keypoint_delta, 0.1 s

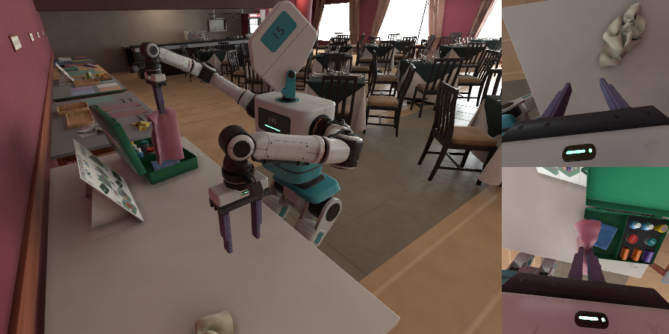R -427 351 1223, 0 100 0, -62 0 78, 10. L -37 473 498, 0 100 0, -82 0 -57, 70. Base. Camera 1500, -2 48 88, 100 3 0

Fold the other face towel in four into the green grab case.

R483500528496500505502499497 L500500500 B500500500
